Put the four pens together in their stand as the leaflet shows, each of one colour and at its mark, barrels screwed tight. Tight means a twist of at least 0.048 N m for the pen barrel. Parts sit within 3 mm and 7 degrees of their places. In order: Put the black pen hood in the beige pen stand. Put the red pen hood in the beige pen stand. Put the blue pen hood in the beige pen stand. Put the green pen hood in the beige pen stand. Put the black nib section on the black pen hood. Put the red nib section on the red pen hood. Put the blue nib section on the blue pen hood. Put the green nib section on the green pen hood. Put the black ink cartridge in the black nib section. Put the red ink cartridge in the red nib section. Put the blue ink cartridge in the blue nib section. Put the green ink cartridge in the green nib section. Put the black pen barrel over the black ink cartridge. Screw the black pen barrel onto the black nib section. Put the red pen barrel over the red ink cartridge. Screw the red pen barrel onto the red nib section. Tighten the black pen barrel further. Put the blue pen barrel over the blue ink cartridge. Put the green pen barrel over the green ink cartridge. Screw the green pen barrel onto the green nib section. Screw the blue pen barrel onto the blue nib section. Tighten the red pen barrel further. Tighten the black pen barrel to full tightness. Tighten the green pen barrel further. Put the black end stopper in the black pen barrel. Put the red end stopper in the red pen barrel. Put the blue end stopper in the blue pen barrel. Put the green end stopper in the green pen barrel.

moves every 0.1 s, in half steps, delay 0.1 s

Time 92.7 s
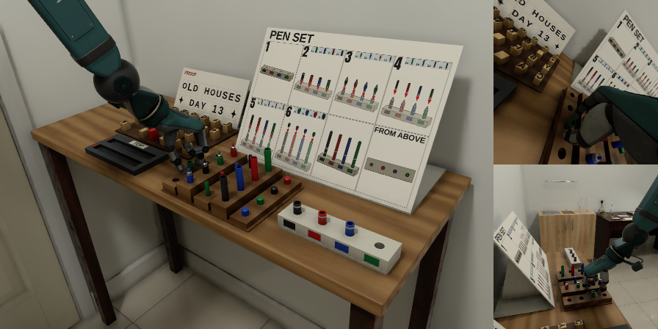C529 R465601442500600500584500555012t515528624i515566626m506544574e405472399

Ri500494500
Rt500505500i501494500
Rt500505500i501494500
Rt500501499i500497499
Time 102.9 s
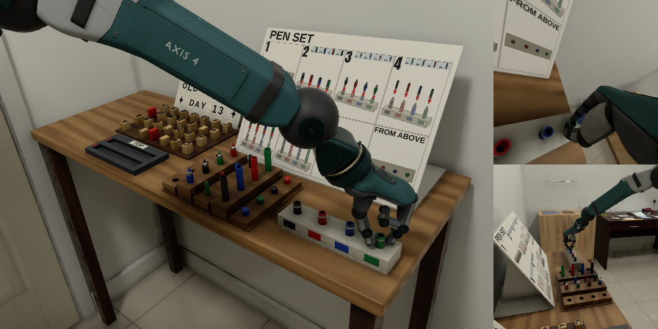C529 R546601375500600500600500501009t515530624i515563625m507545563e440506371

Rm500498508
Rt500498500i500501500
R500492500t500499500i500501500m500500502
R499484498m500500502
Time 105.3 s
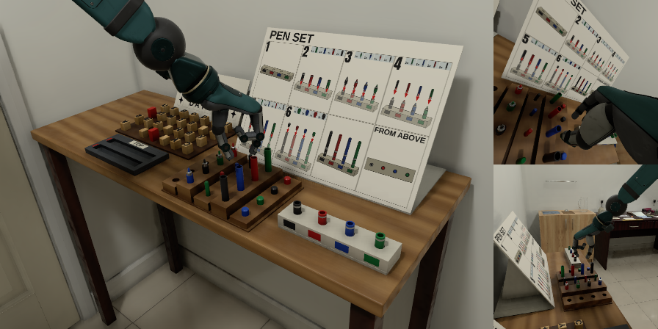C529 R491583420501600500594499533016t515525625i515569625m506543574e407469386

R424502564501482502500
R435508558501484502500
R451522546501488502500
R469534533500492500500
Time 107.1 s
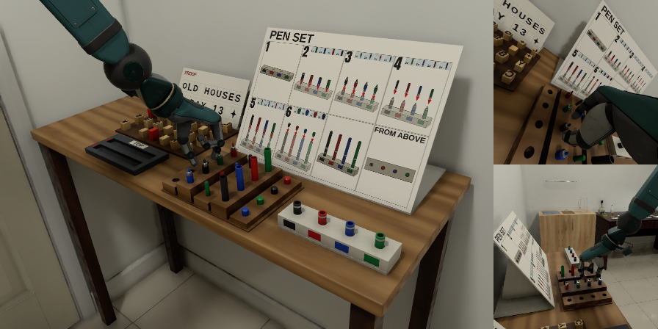C529 R474594434500600500588500547013t515527624i516567625m506543574e404470393

R499512503t500506499i500495499m500500498
R498514501t501510498i501491498m500500497
R500514500500500500500t499497501i499502501m500500501
R500514500t499493502
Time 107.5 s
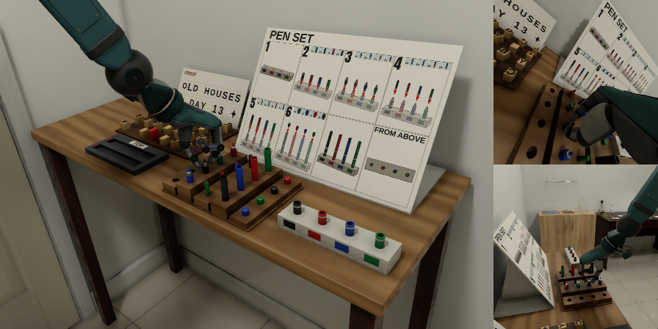C529 R474597435500600500588500547000t516536623i516559623m506543571e406471394

R500512500t499491502i499507502
R500510500t500496500
R500508500t500499500i500501500
hold
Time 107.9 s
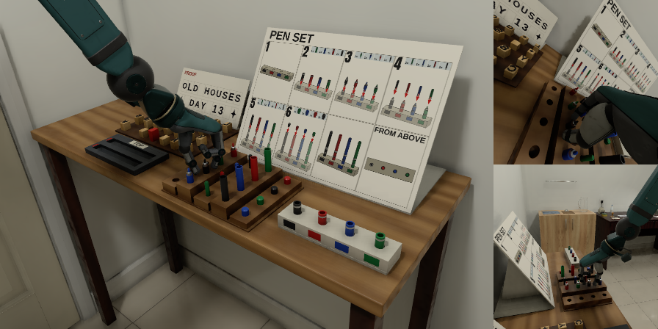C529 R474599435500600500588500547013t515527624i515566626m506544574e407473395

hold
Rt500506500i500494500
hold
Rt500506500i500494500
R499502498t500505500i501493500
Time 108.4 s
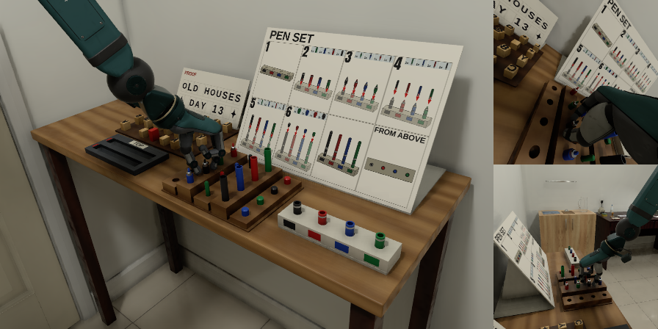C529 R474600435500600500588500547007t515531625i515563626m506544574e408473395

Rt500505500i501494500
Rt500501499
Rt501506498i501492497
Rt501511496i502487495m500500497
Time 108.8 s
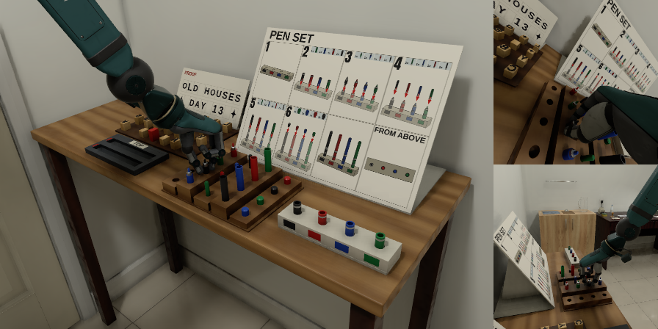C529 R474599435500600500588500547002t515534625i516559627m506544574e408473395

R500500500t502516495i503485494
R500496500m500500497
Rm500500497
Rm500500497
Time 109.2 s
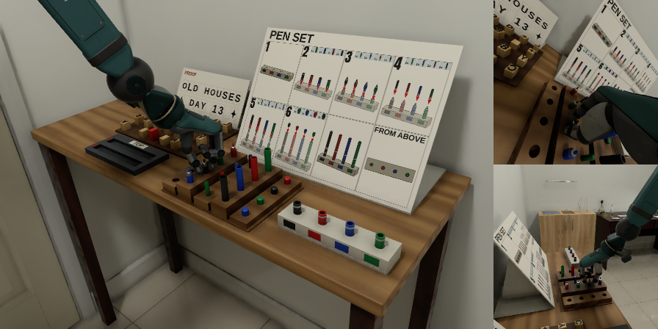C529 R474599435500600500588500547001t515535624i517558626m506544571e407473395

Rm500500497
hold
Rm500500497
hold
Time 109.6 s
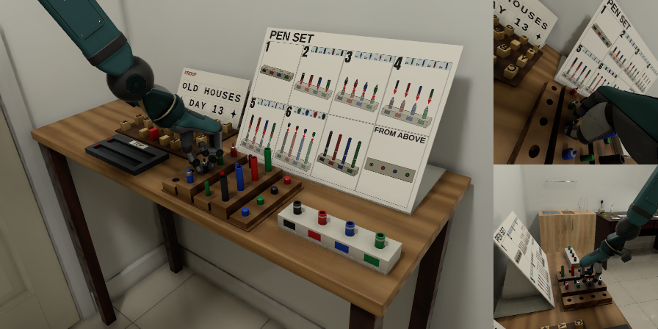C529 R474599435500600500588500547001t515535624i517558626m506544567e407473395

Rm500500497
hold
Rt502515495m500501498
hold
R500498500
R500492500
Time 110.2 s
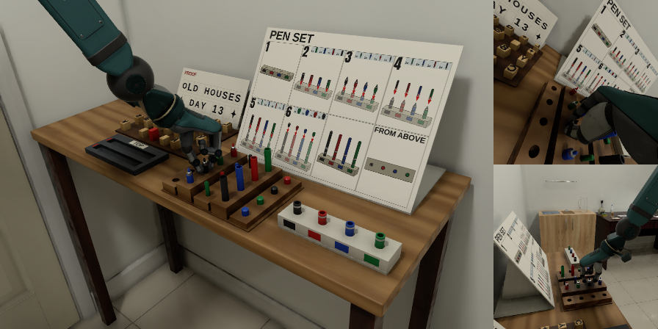C529 R474599435500600500588500547001t515535624i517558626m506545563e407473395

R500484500
R500480500
R500478500
R500476500
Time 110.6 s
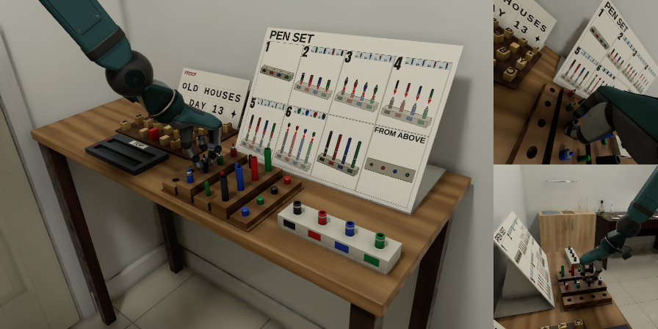C529 R474596435500600500588500547001t515535624i517558626m506545563e406471394

R500470500
R501458497
R505448496t503515495m500500499
R514438489500504500500
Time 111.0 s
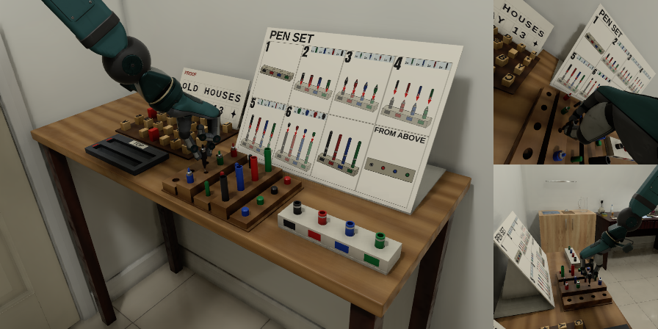C529 R474590435500600500588500547001t515535624i517558626m506545563e402468392

R526434481500506500500
R546448462500512500500
R565468446500516500500
R578486436498518501500
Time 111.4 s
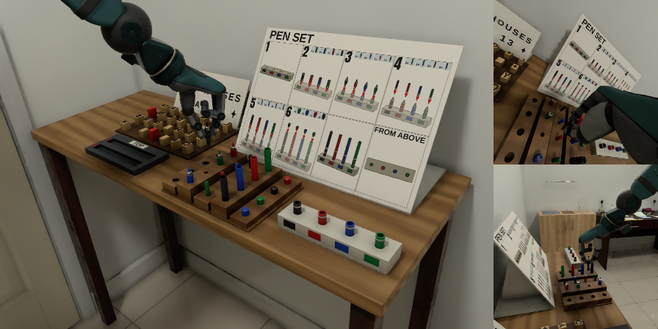C529 R479578431500600500590500543001t516535624i517558626m506545562e397465387

R582494431500518500500
R581498429500520500500
R580498428500518500500
R579498430499516498500
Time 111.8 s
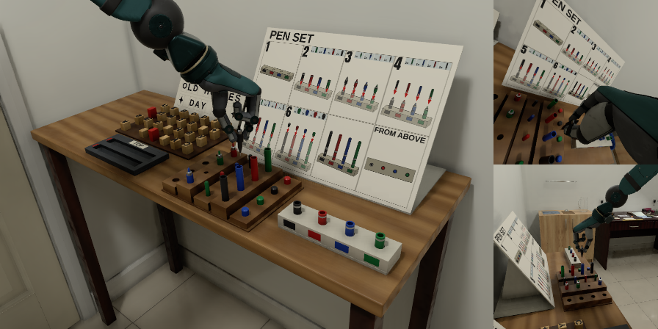C529 R498576416499600500596501529001t516535624i517558626m506545562e406469384

R576500432499516498500
R568504438500514500500
R556512446500510500500
R539526461499508498500
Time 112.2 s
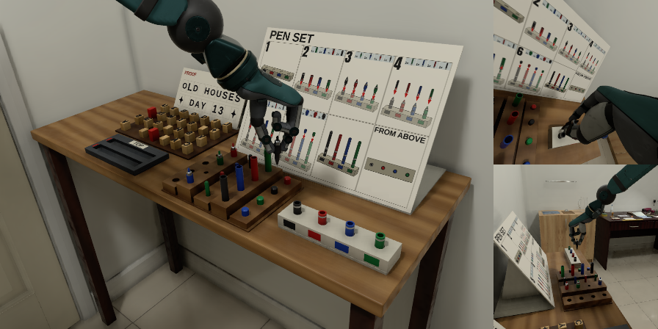C529 R512576403499600500598501518001t516535624i517558626m506545562e415474380

R524538475
R510540488
R505532496
R499520498
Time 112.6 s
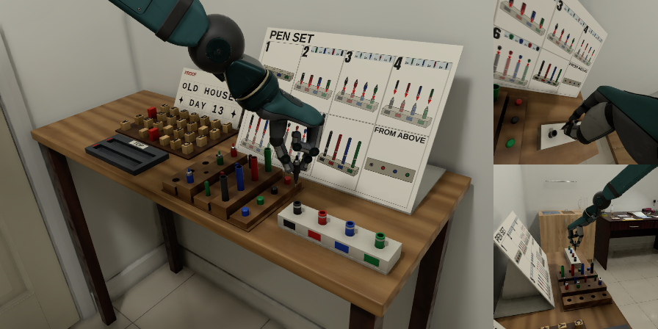C529 R517583399500600500599500516001t516535624i517558626m506545562e419478380

R499514498
R500510500
R500510500t504515495
hold
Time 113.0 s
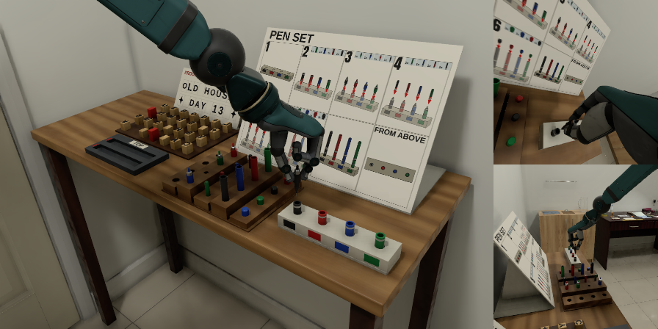C529 R517586399500600500599500516001t516535624i517558626m506545562e420479380

hold
hold
hold
hold
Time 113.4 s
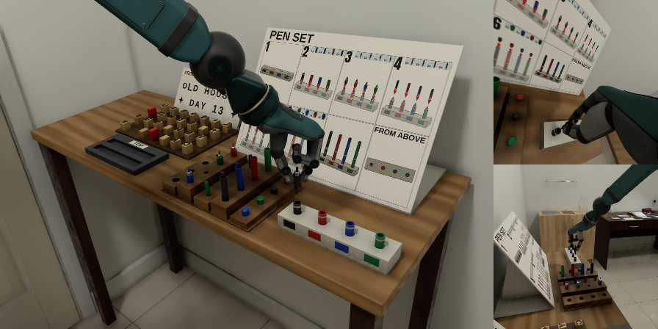C529 R517587399500600500599500516001t518535624i517557626m506545562e421479380

R500502500t500515495
R500504500
R500508500
R500510500
